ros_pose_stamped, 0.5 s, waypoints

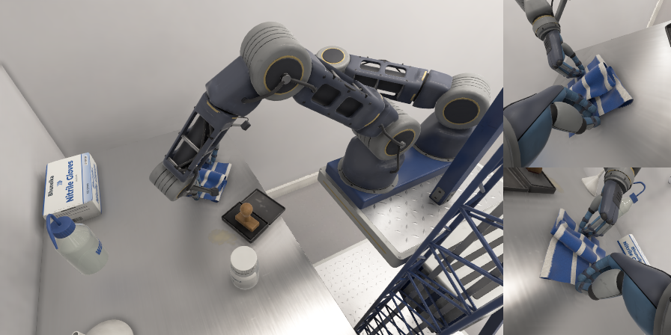R 495 503 13, 0 1 -100, -38 93 1, 0, tips 12 34 104, 17 46 105, 4 46 104, -10 42 102. L 379 588 13, 2 0 -100, -93 37 -2, 7, tips 13 -30 105, 18 -50 106, 3 -49 105, -11 -48 102. Camera -163 643 646, 64 -28 -71, -42 -91 -2
right_pose: {position: {x: 0.4948, y: 0.5028, z: 0.0127}, orientation: {x: 0.191, y: -0.982, z: -0.005, w: 0.001}}
right_gripper: {position: 0.0000}
right_thumb: {thumb_x: 0.0124, thumb_y: 0.0342, thumb_z: 0.1039}
right_index: {index_x: 0.0173, index_y: 0.0462, index_z: 0.1046}
right_middle: {middle_x: 0.0038, middle_y: 0.0458, middle_z: 0.1045}
right_ring: {ring_x: -0.0102, ring_y: 0.0423, ring_z: 0.1020}
left_pose: {position: {x: 0.3790, y: 0.5882, z: 0.0135}, orientation: {x: -0.561, y: 0.828, z: -0.006, w: 0.007}}
left_gripper: {position: 0.0066}
left_thumb: {thumb_x: 0.0127, thumb_y: -0.0302, thumb_z: 0.1046}
left_index: {index_x: 0.0181, index_y: -0.0498, index_z: 0.1059}
left_middle: {middle_x: 0.0035, middle_y: -0.0490, middle_z: 0.1055}
left_ring: {ring_x: -0.0108, ring_y: -0.0484, ring_z: 0.1022}

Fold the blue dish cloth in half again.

right_pose: {position: {x: 0.4977, y: 0.4870, z: 0.0086}, orientation: {x: 0.146, y: -0.989, z: -0.002, w: 0.001}}
right_gripper: {position: 0.0012}
right_thumb: {thumb_x: 0.0124, thumb_y: 0.0331, thumb_z: 0.1039}
right_index: {index_x: 0.0173, index_y: 0.0476, index_z: 0.1051}
right_middle: {middle_x: 0.0038, middle_y: 0.0468, middle_z: 0.1051}
right_ring: {ring_x: -0.0103, ring_y: 0.0422, ring_z: 0.1020}
left_pose: {position: {x: 0.3503, y: 0.6232, z: 0.0094}, orientation: {x: -0.520, y: 0.854, z: -0.005, w: 0.000}}
left_gripper: {position: 0.0053}
left_thumb: {thumb_x: 0.0126, thumb_y: -0.0316, thumb_z: 0.1041}
left_index: {index_x: 0.0174, index_y: -0.0479, index_z: 0.1059}
left_middle: {middle_x: 0.0035, middle_y: -0.0491, middle_z: 0.1066}
left_ring: {ring_x: -0.0108, ring_y: -0.0483, ring_z: 0.1022}
